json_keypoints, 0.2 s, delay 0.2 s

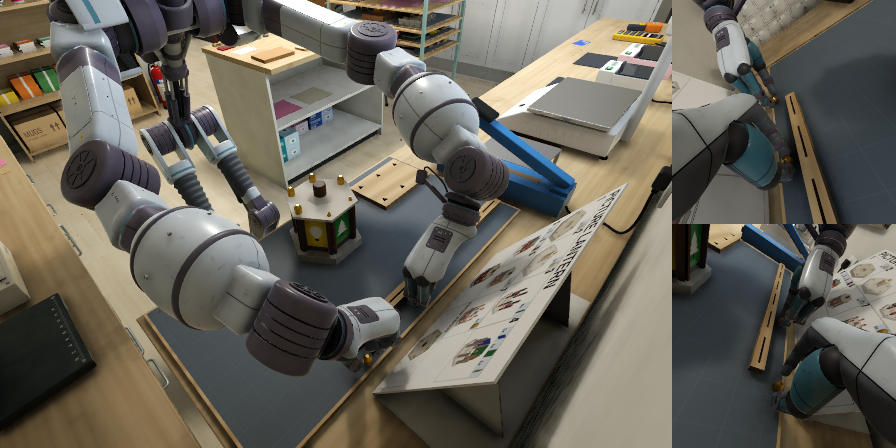R 947 -205 39, 0 2 -100, 20 98 2, 16, tips 22 33 154, 23 83 155, 8 54 93. L 937 -40 30, 0 -3 -100, -15 99 -3, 2, tips 21 -41 153, 25 -72 155, 9 -55 79. Base. Camera 1161 -437 610, -57 49 -66, 70 71 -7
{"right": {"points": [947.3, -207.3, 159.4, 943.8, -222.2, 39.0, 950.9, -187.1, 39.8], "thumb": [21.5, 32.6, 153.7], "index": [22.7, 83.2, 154.9], "middle": [8.1, 54.4, 92.9]}, "left": {"points": [937.0, -36.7, 150.0, 935.7, -28.8, 29.8, 939.1, -50.7, 30.3], "thumb": [20.9, -41.0, 153.1], "index": [24.9, -71.6, 155.1], "middle": [8.8, -55.5, 79.4]}, "base": [0.0, 0.0, 0.000]}

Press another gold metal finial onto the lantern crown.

{"right": {"points": [947.3, -207.2, 159.3, 943.9, -222.1, 39.0, 951.0, -187.1, 39.8], "thumb": [21.6, 32.7, 153.7], "index": [23.1, 82.7, 154.9], "middle": [8.5, 54.5, 92.7]}, "left": {"points": [933.6, -37.2, 182.3, 932.6, -30.4, 62.1, 935.7, -50.1, 62.6], "thumb": [23.2, -53.4, 149.3], "index": [26.0, -60.3, 151.5], "middle": [8.8, -55.5, 79.3]}, "base": [-0.1, 0.0, 0.000]}
